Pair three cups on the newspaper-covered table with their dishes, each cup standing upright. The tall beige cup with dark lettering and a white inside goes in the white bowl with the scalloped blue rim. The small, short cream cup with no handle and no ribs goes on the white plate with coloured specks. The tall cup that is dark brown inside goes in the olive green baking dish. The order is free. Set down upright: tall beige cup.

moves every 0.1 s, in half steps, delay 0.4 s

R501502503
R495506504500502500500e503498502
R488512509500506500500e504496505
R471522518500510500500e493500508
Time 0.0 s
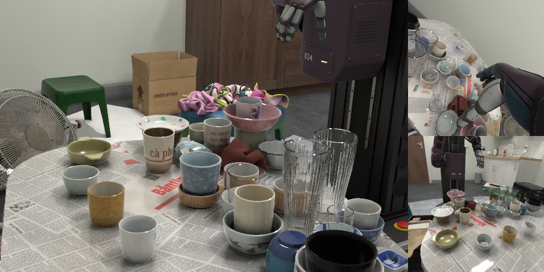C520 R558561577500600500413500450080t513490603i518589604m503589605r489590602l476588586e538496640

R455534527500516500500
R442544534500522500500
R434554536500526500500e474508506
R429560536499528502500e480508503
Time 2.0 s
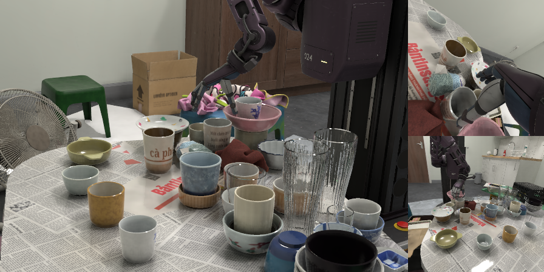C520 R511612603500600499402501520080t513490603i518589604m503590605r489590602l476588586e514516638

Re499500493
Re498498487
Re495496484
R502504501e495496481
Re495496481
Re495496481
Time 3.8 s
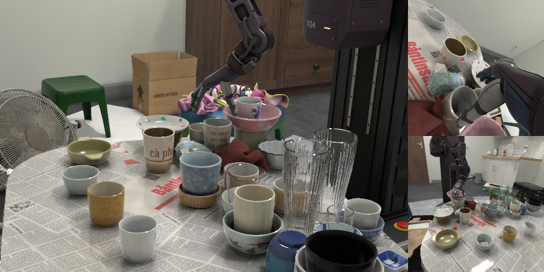C520 R511612603500600499402501521080t513490603i518589604m503590605r489590602l476588586e510513627

R503508499
R504516497e490526497
R504528497e481544501
R504538500e479556504
R503538502e479556509
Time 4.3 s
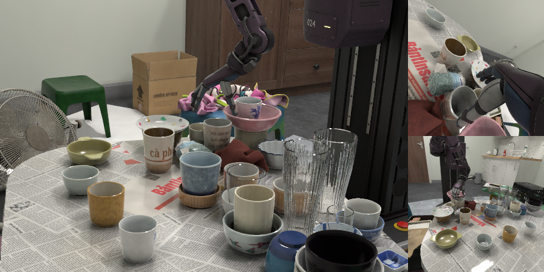C520 R511612603500600499402501521080t513490603i518589604m503590605r489590602l476588586e510513627

R503532504e479550513
R501524503e484540512
R501518503e491528509
Re495516504
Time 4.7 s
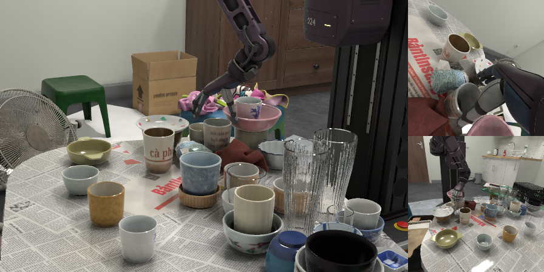C520 R512618602500600500402501521080t513490603i518589604m503590605r489590602l476588586e507521627

hold
R499502502
hold
hold
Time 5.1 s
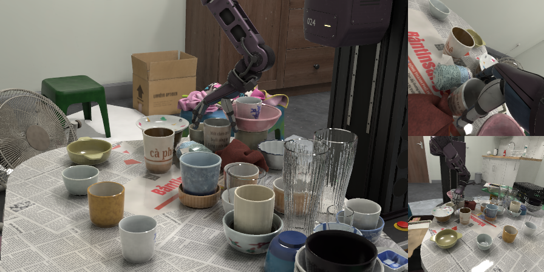C520 R512623603500600500402501521080t513490603i518589604m503590605r489590602l476588586e504529630

hold
hold
hold
R501502503
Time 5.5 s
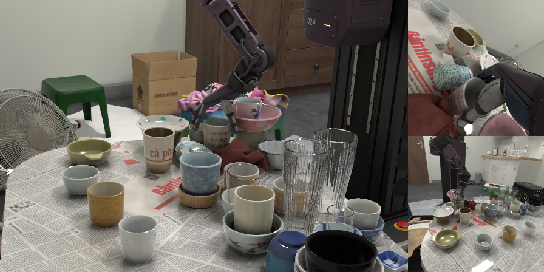C520 R512623603500600499402501521080t513489603i518589604m503590605r489590602l476588586e503530630

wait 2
R501500503i500495501m500495500r500495500l500497502
hold
Ri500494501m500495500r500495500l500497502
Ri500495500m500495500r500495500l500496502
Ri500495500m500495500r500495500
Ri500496500m500495500r500495500l500497502
Ri500496500m500495500r500495500
Ri500496500m500495500r500495500l501497501
Ri500496500m500495500r500495500l501495502
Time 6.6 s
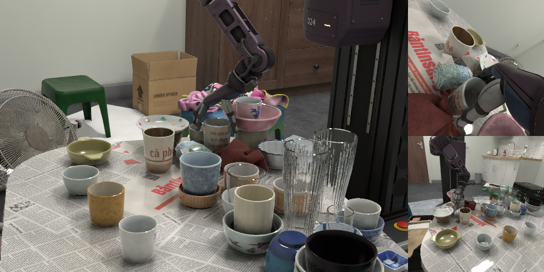C520 R512623603500600499402501521080t513489603i518582606m503584605r490584602l476584588e503530630

Ri500496500m500495500r500495500l500494502
Ri500496500m500495500r500495500l500495501
Ri500496500m500495500r500495500l500495500
Ri500495500m500501500r500495500l500496500
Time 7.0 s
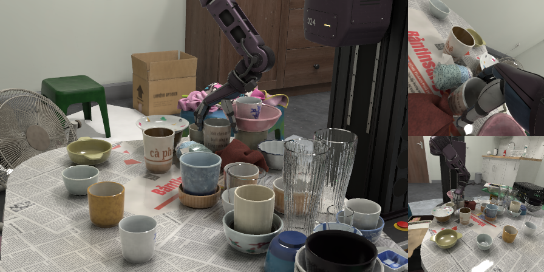C520 R512623603500600499402501521074t513489603i518576605m503577605r490577602l477579590e503530630

Rm500501500r500495500l500497500
Rt500502501i500500499m500499500l500498500
Rt500510503i500497500m500496500
Rt500519504i500492499m500494499
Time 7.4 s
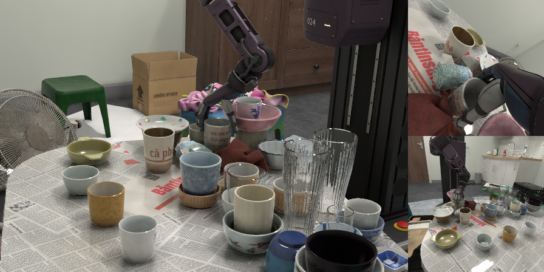C520 R512623603500600499402501521070t513489603i518571605m503572605r490570602l477571592e503530630

Rt500524504i500489499m500494499r500498500
Rm500493499r500497499
Rt499521503i499486499m500490499r500496499l500497500
Rt499519502i499485498m500489498
Rt498518502r501495500
Rm501490498
hold
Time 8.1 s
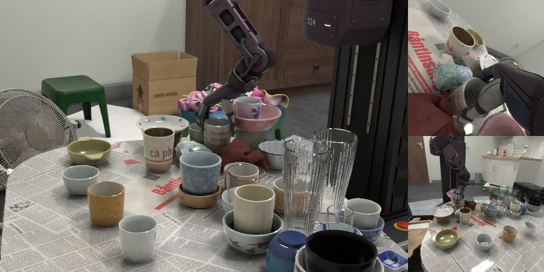C520 R512623603500600499402501521063t514495605i518570605m503572605r489568602l477568592e503530630

R498496503
R495486504
R494472503500498500500
R493456501500494500500
R492438498500484500500
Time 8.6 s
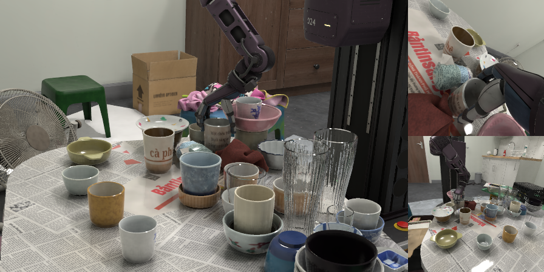C520 R512623603500600499402500521063t513495605i518569605m503571605r489568602l477565592e503530630

R493424496500474500500i499489499m500492499r501495499e503426527
R494416494500468500500e507418533
R496410491500464500500e508418543
R499406490500462500500e513420551
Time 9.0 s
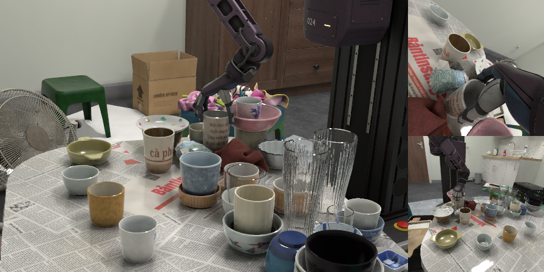C520 R510616603500600500402501518062t513495605i518568605m503570605r489568603l477565592e502525633

R503406490500462500500e517424555
R506404485500462500500e519430556
R510412483500464500500e520442550
R520436477500468500500e519460527
